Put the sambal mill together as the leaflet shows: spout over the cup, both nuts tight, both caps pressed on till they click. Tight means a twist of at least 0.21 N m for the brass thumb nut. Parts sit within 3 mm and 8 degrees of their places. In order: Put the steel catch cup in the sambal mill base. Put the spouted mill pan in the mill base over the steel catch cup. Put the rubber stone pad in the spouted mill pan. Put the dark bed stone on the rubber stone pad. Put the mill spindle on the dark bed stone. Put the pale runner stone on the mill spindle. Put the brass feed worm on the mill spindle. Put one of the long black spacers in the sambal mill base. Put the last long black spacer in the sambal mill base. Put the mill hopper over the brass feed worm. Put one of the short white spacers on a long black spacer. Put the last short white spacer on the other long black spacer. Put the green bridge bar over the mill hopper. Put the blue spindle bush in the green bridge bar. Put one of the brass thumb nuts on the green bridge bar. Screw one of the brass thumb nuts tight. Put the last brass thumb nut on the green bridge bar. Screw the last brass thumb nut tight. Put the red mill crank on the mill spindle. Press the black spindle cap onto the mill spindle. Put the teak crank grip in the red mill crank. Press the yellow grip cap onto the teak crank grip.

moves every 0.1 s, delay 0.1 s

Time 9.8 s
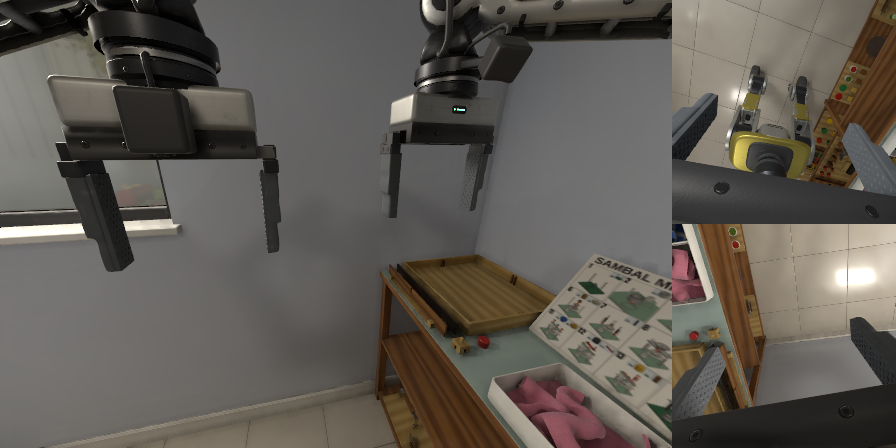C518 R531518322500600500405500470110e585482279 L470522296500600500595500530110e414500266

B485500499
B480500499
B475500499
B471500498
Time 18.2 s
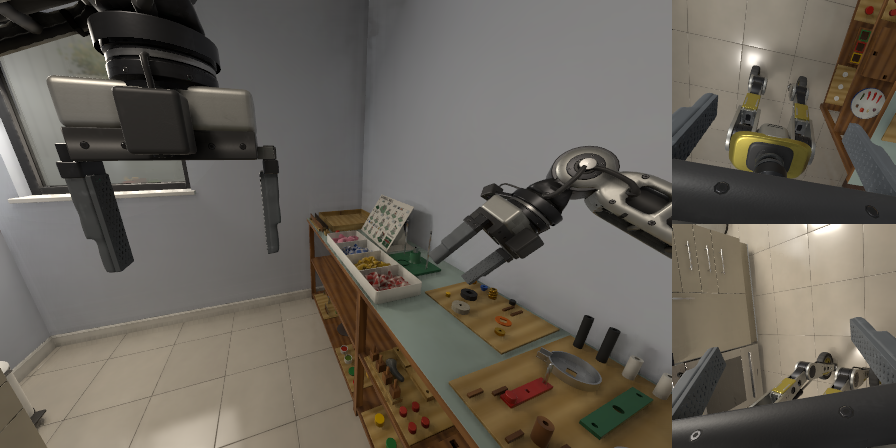C518 R548550338436576510574557534110e620543280 L470522296500600500595500530110e414500265

R476518498479517492500e485501526
R482519497481518488500e485496524
R487518497483518485500e485493522
R492516497486519483500e484489520 Le499499499
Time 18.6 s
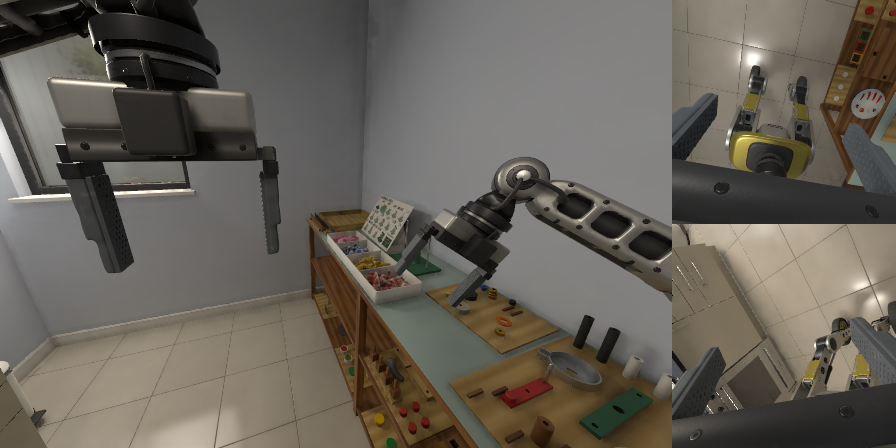C518 R538558337450586501586550496110e613543291 L470522296500600500595500531110e414500265

R496514498489519481500e485486518 Le500499498
R500511499492520481500e484483516
R503507501495521481500e486482513
R505504502498521481500e484482513
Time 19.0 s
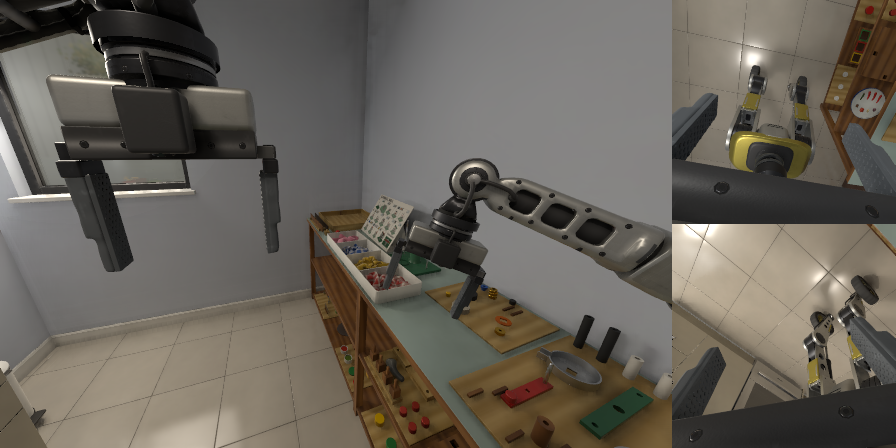C518 R537563336476597498590521462110e606537299 L470522296500600500595500530110e414500265

R507502503500520481500e486481510
R509500504502520482500e487481508
R511497504505520483500e489480505
R512495504506519484500e489481504
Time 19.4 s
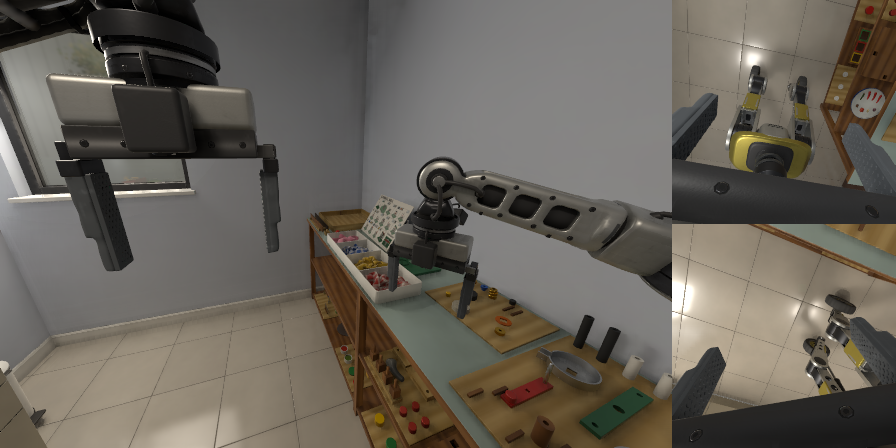C518 R540564338505600503577498436110e600529303 L470522296500600500595500530110e414500265

R512493504507518486500e490481502
R512492505508517487500e491482501
R512491504508515488500e492484500
R511490504508514489500e493486500
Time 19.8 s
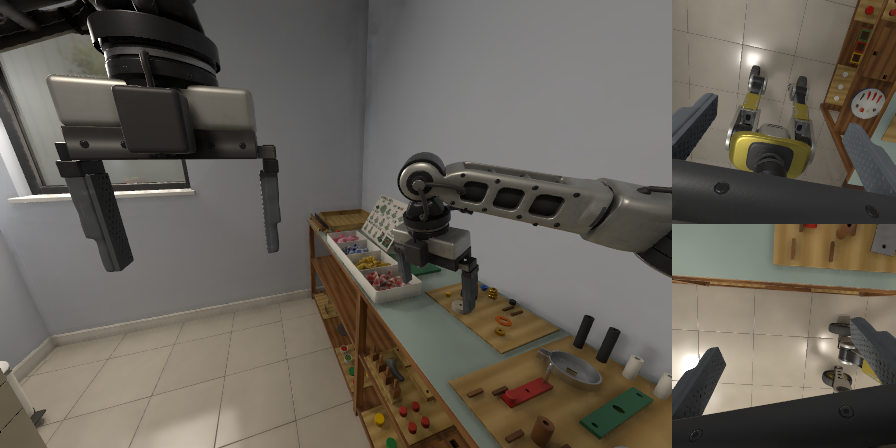C518 R546560340528596510555493417110e595520304 L470522296500600500595500531110e414500265

R510490503508512491500e494487499
R509491503507511492500e495487498
R508493502506509494500e496491499
R507494502505507495500e497494499
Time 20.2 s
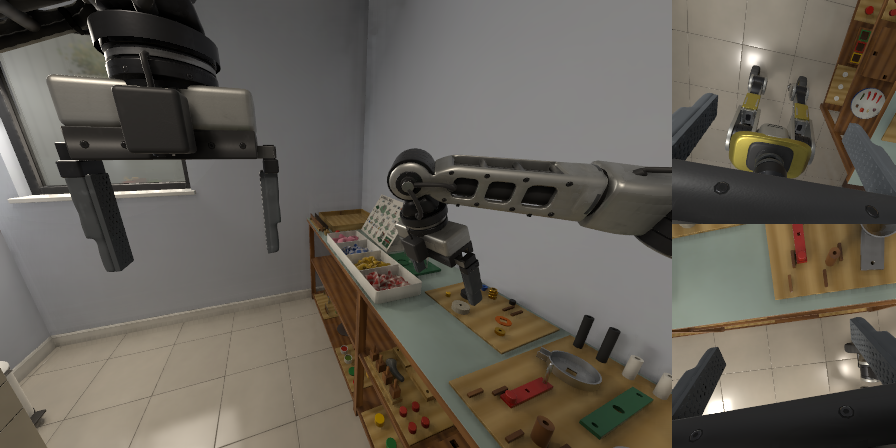C518 R550556341542590514538497407110e592514304 L470522296500600500595500530110e414500265

R505496501504505496500e498495499
R503497501503503498500e498496499
R501498500501501499500
hold
